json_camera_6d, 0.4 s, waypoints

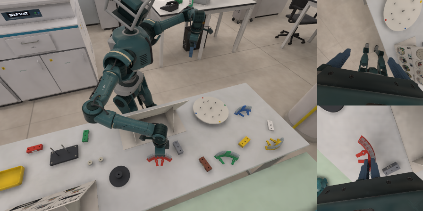R 5 254 872, -1 66 75, -1 -75 66, 7. L 222 -360 1077, 0 65 76, -33 71 -62, 110. Base. Camera 937, 1 -65 -76
{"right": {"position": [0.005, 0.254, 0.872], "rotation": [-1.000, 0.004, -0.010, -0.009, -0.753, 0.658], "gripper": 0.007}, "left": {"position": [0.222, -0.360, 1.077], "rotation": [0.943, 0.254, -0.214, -0.332, 0.712, -0.618], "gripper": 0.110}, "base": [0.000, 0.000, 0.000]}

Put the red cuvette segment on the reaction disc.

{"right": {"position": [0.148, 0.202, 0.899], "rotation": [-0.996, 0.065, -0.055, -0.085, -0.750, 0.656], "gripper": 0.000}, "left": {"position": [0.223, -0.360, 1.077], "rotation": [0.943, 0.254, -0.214, -0.332, 0.712, -0.618], "gripper": 0.110}, "base": [0.000, 0.000, 0.000]}
